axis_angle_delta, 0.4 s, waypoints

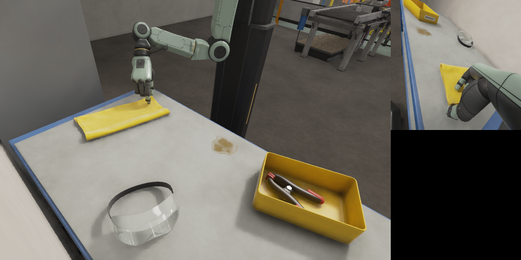R 425 -105 29, -6 7 -100, 76 65 0, 31, tips 19 22 149, 20 91 150, 8 53 90, -13 48 80. Camera 921 573 525, -60 -49 -64, -67 74 5

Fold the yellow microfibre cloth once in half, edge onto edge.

position: 0.3 0.3 -0.8; rotation: -0.30 -0.44 -0.85 0.6; gripper: 2.4; thumb: 0.0 0.4 0.0; index: 0.0 -0.2 0.0; middle: 0.0 -0.1 -0.1; ring: 0.0 0.0 0.0
